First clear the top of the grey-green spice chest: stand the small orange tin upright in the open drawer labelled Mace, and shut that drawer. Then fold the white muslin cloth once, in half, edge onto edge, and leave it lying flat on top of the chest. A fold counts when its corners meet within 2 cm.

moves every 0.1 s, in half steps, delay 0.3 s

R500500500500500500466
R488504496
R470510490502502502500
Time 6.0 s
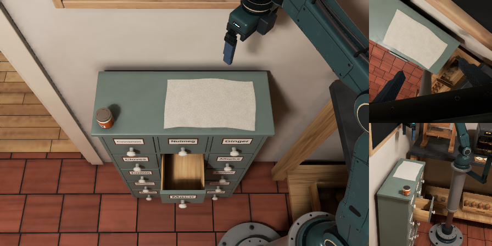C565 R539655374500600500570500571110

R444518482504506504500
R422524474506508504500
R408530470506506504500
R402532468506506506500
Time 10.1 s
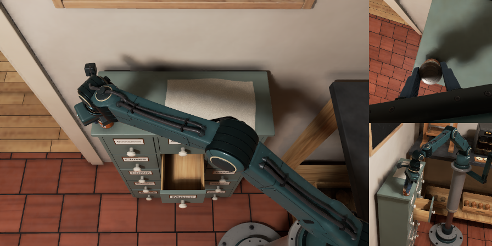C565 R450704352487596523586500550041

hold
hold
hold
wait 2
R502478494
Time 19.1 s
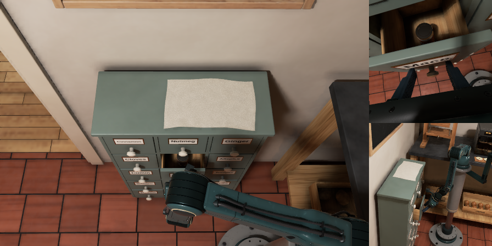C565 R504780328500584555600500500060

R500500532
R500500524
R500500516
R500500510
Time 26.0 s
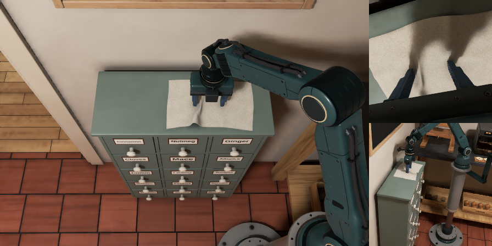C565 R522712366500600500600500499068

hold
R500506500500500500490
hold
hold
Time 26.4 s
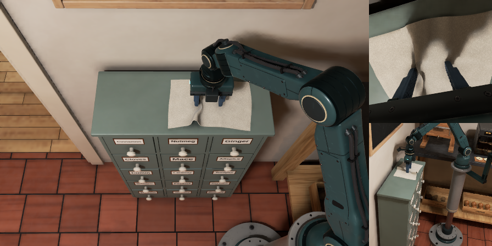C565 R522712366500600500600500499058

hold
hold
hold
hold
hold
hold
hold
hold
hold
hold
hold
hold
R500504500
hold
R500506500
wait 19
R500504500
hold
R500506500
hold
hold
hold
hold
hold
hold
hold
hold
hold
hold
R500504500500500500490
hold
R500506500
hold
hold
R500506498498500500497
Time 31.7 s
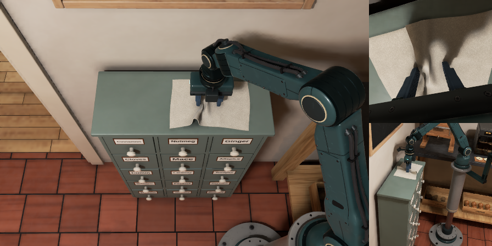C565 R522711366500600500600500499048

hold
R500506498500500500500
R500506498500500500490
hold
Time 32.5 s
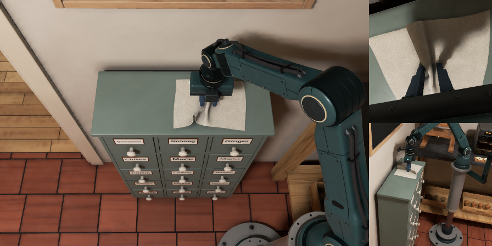C565 R522712366500600500600500499025

R502508500500500500497
R502506500
hold
hold
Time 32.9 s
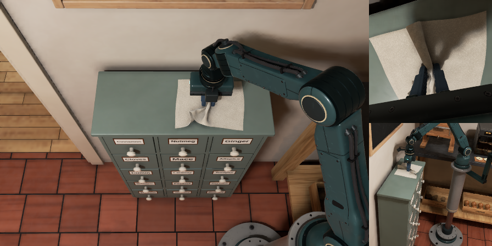C565 R522712366500600500600500499016

hold
hold
R500506500500500500513
hold
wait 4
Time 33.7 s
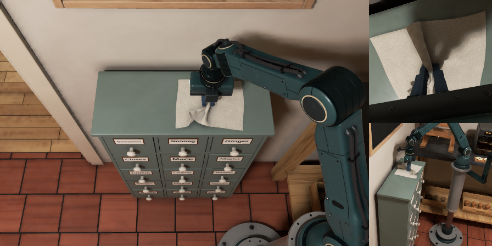C565 R522711366500600501600500499024

R502506498498500500512
hold
hold
hold
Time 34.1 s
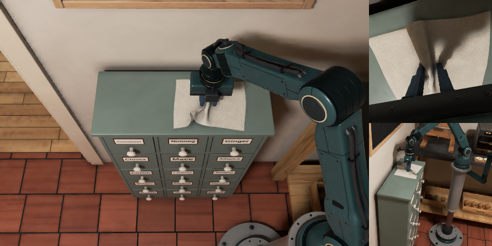C565 R522711366500600500600500499035

R500508500500500500513
hold
R502506498
hold
hold
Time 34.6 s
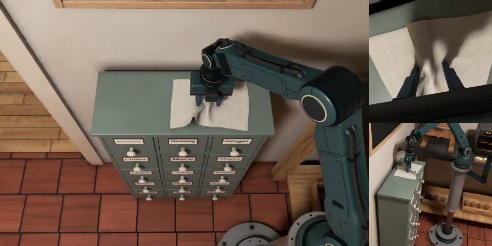C565 R522712366500600500600500499050

hold
hold
hold
hold
hold
R500506500500500500516
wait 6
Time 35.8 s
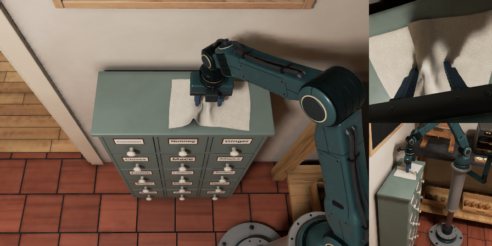C565 R522712366500600500600500499064

hold
R502508498500500500517
hold
R502506498
hold
R500506500
hold
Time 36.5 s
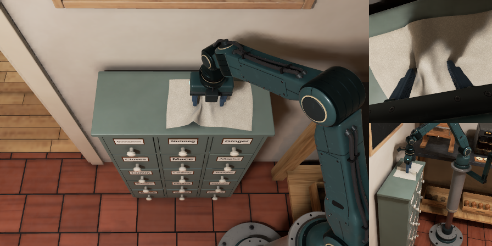C565 R522712366500600501600500499067

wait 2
R500496500
R502492500500500500494
R504494502
R508498502
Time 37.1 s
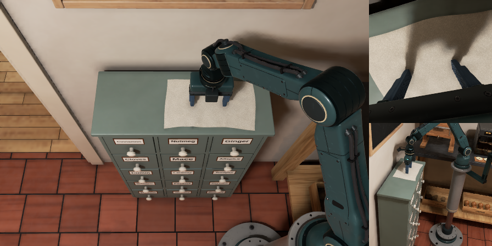C565 R522712366500600500600500499082

R506504500
R502506500
R500506500
hold
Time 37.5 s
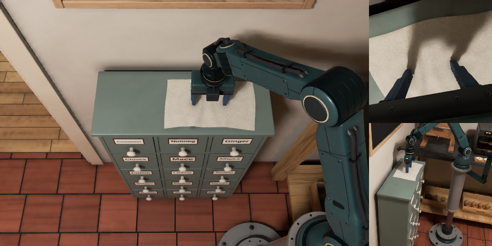C565 R522711366500600500600500499078

hold
hold
R500502500
R500504500500500500490
R500506500
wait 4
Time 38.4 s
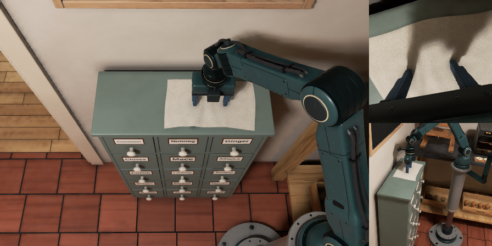C565 R523712366500600501600500499076

R500506500498500500490
hold
R500506500500500500497
hold
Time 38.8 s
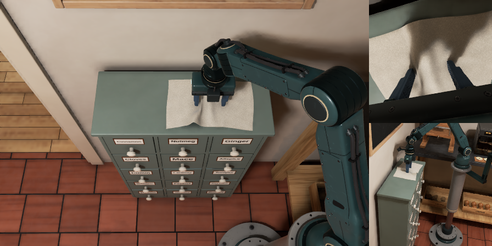C565 R523712366500600501600500499067

hold
hold
R500506498500500500512
hold
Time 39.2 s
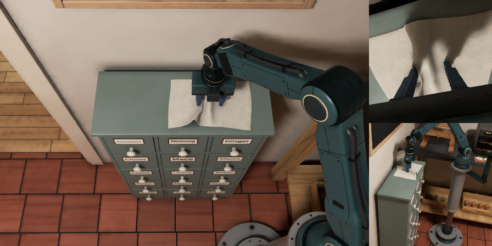C565 R523712367500600500600500499054

hold
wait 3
R500508500500500500513
hold
R502506498
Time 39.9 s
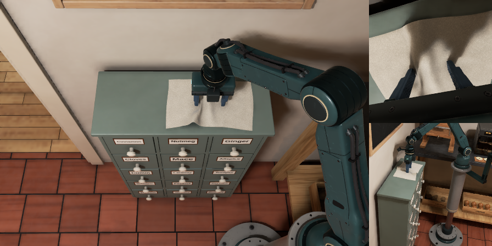C565 R523712366500600500600500499066

hold
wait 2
R500494490
R500488478498500500495
R500488458
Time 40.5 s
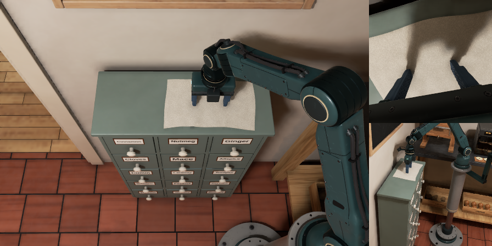C565 R523712366500600501600500499078

R500496442500500500495
R498506448
R500512466
R500510484
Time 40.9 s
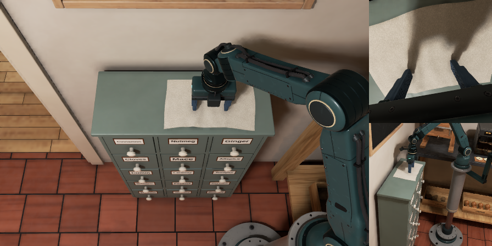C565 R523710360500600500600500499079

hold
hold
hold
hold
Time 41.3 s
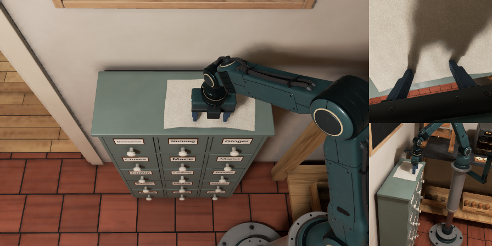C565 R523711354500600500600500499074

hold
R500502500
R500504500
R500506498500500500490
R500506498500500500490
R500506500500500500490
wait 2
R502506498500500500497
hold
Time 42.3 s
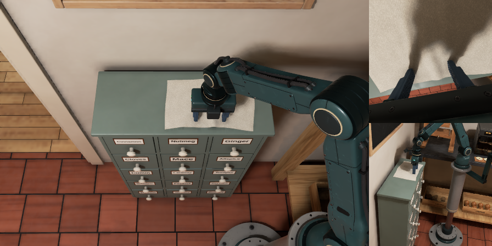C565 R523711354500600500600500499064

hold
R500506498498500500496
hold
R500506500500500500490
hold
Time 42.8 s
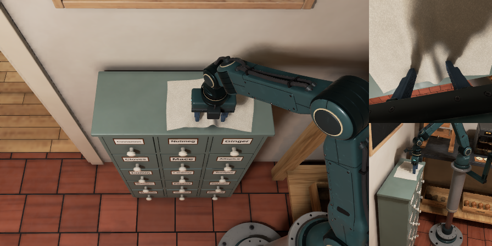C565 R523711354500600500600500499060

hold
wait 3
R500492502
R502484506500500500510
R500486524
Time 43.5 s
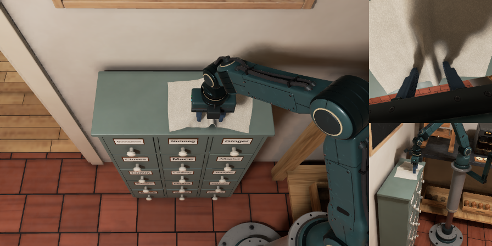C565 R523712354500600500600500499050

R500494542
R500500554
R500502554
R500508538
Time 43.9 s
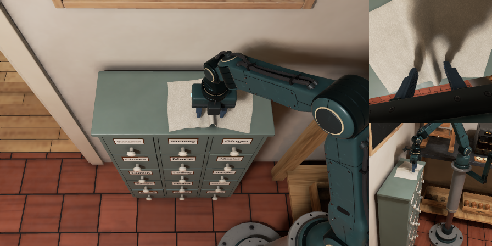C565 R523709357500600500600500499060

R498514520
R500512506
R500504502
hold
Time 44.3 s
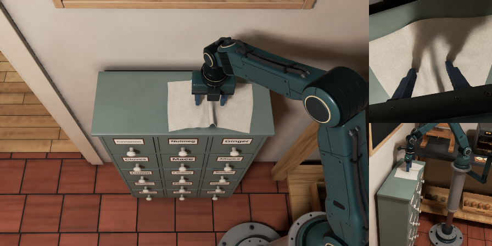C565 R523710366500600500600500499060

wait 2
R500502500
R500504500
R500506500500500500490
R500506500500500500490
R500508500500500500490
R500506500500500500493
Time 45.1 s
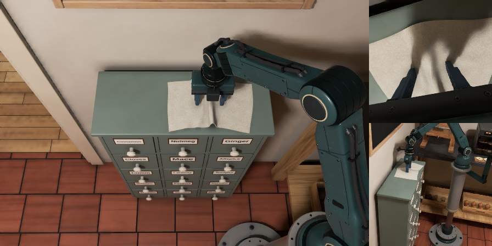C565 R523711367500600500600500499060

hold
hold
hold
hold
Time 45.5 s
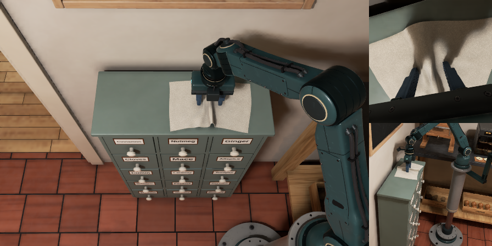C565 R523712367500600500600500499050

R500506498500500500490
R500506498500500500490
R500506498498500500497
hold
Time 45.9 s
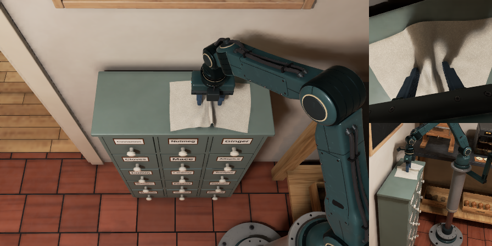C565 R523712367500600500600500499039

hold
R502506500500500500500
hold
hold
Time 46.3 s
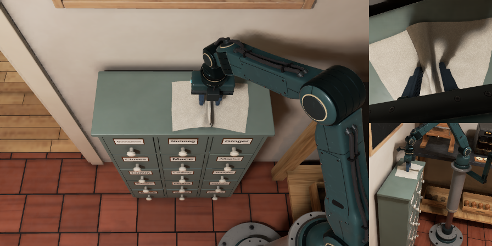C565 R523712367500600500600500499035

R500506498500500500490
hold
hold
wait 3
R500506500500500500490
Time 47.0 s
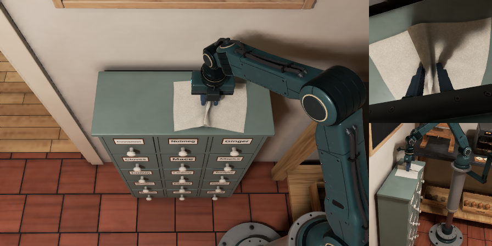C565 R523712367500600500600500499025

hold
hold
hold
hold
hold
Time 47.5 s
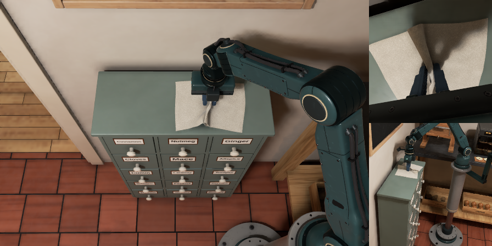C565 R523712367500600500600500499015

hold
hold
hold
hold
hold
hold
hold
hold
hold
hold
hold
hold
hold
hold
hold
hold
hold
hold
hold
hold
hold
hold
hold
hold
hold
hold
hold
hold
hold
hold
hold
hold
hold
hold
hold
hold
hold
hold
hold
hold
hold
hold
hold
hold
hold
hold
R502504500500500500492
R502504500500500500492
R500504500500500500492
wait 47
R498498498
R494486498
R484468500
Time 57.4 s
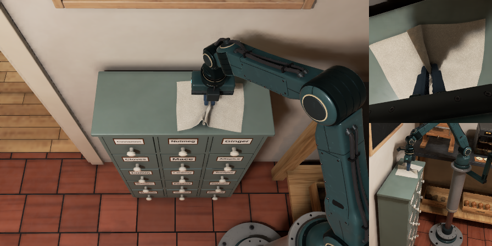C565 R523711367500600500600500499008

R474454500498500498495
R462450500498500494500
R456452500496500492500
R460464500498500492500
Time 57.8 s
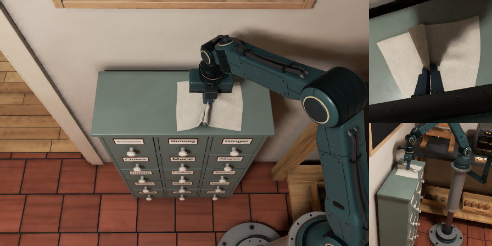C565 R521707367500600500600500499005

R474480500
R488492500
hold
hold
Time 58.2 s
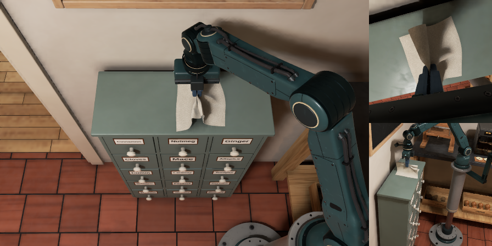C565 R513699367505600499600495499003

hold
R482494498
R466486498
R468482498
R486482500
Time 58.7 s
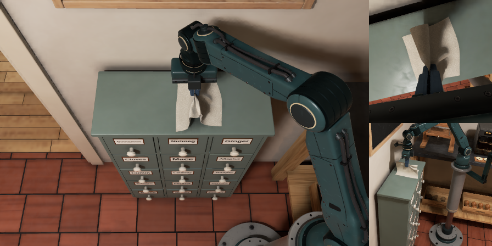C565 R511698367505600499600495499003

R514482504500502500500
R544482508500504500500
R568484510500506500500
R582486512500506502500
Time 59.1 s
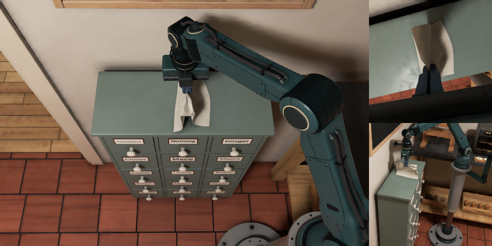C565 R507694367505600499600495499003

R590492514500506506500
R594498514500506512500
R592514512500506522500
R586530510502504532500
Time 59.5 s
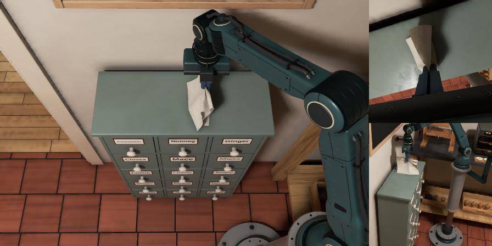C565 R521691369504600498600496495003

R578540508504504536500
R572546506504504538500
R564550504504502538500
R556550502504502538500
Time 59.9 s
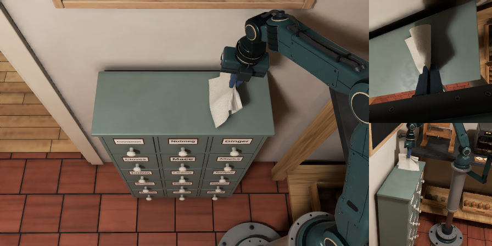C565 R540695371486599500599514492003

R538542500504500536500
R522532500504500532500
R508518500502500520500
R502506500
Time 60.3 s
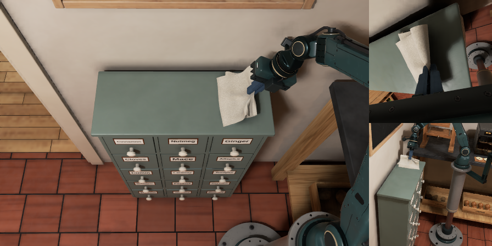C565 R552704372462593503592538491003

hold
hold
hold
R508500500500500502500
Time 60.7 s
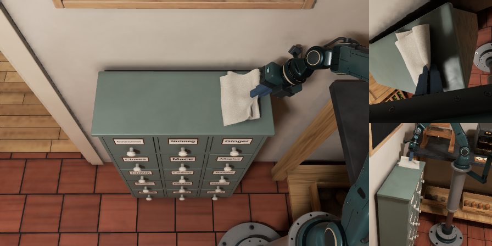C565 R554708371449586505585552492003

R514500500500500504523
R512502498
hold
hold
hold
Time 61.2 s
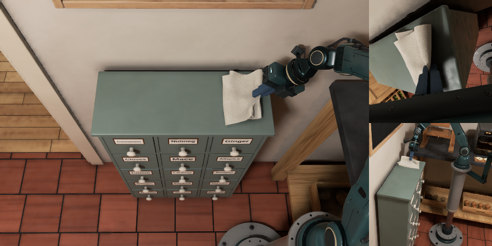C565 R556708371447585505585553492003

hold
hold
hold
R502498500
R512488500
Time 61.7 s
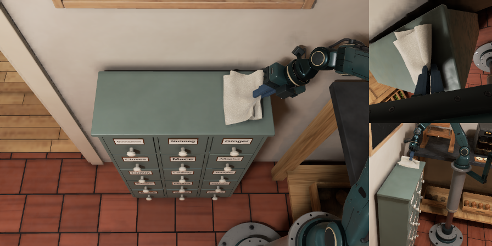C565 R556708371447585505584553492015

R522476500
R526468500500500498500
R522460498502500496500
R514448500506500488500
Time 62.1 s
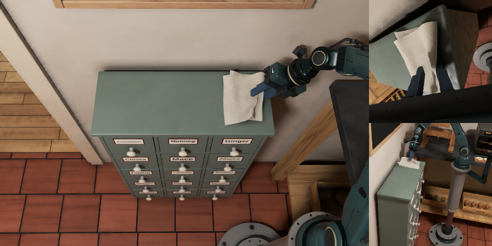C565 R557707371447585505584553492026

R498442504508500480474
R464462510510500472500
R430488514510498468500
R412504518512498468500
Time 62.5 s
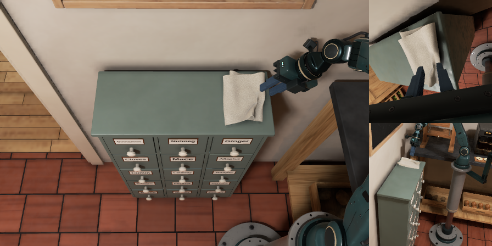C565 R562699371451587507586550493026

R412512520514500468500
R422518520514502470500
R434522520516502472500
R454520516514502478500
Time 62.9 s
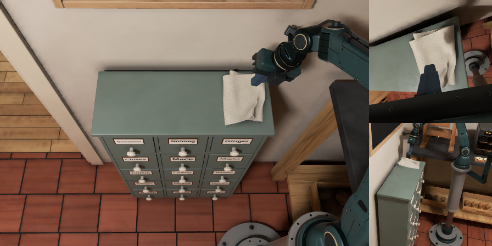C565 R550695374470595513595530497000

R470516512510500484500
R486510506
R496504502502500498500
hold
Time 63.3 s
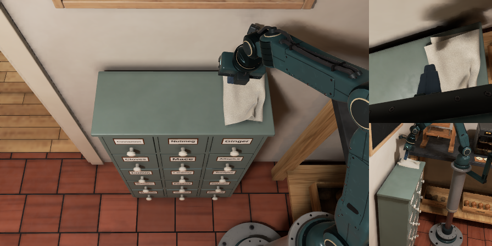C565 R536699378490597522599511498000

hold
R498500486506504498540
R494500468512508496540
R490500446518512494540
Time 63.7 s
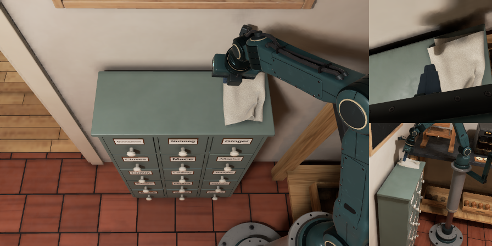C565 R534700379494597524600507498000

R488498430524514492540
R488498422528516492540
R488498420528516492540
R488504420528518492529
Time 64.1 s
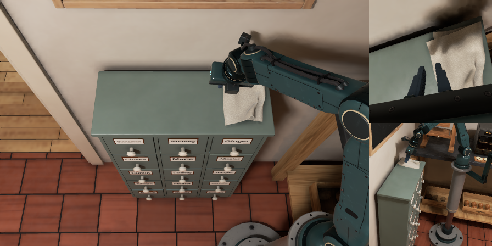C565 R533700373498595532600505493032

R490510420528518490500
R496522424528518490500
R500532428530518490500
R502540434528516492500
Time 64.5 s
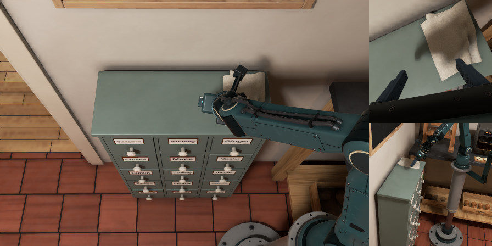C565 R530700356508586550598501482100

R502542438526516492500
R504536452520512494500
R504526466514508496500
R502512484508506498500
